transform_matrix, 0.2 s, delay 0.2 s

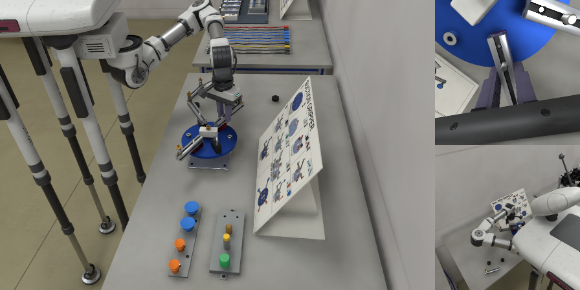R 573 -123 113, 0 0 -100, -80 59 0, 19. Base. Camera 607 -1133 820, -5 77 -63, 100 2 -5
matrix: -0.594 -0.805 0.003 0.573 -0.805 0.594 0.000 -0.123 -0.002 -0.002 -1.000 0.113; gripper: 0.019
base: 0.000 0.000 0.000

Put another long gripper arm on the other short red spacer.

matrix: -0.596 -0.803 0.002 0.572 -0.803 0.596 0.004 -0.123 -0.004 0.001 -1.000 0.109; gripper: 0.000
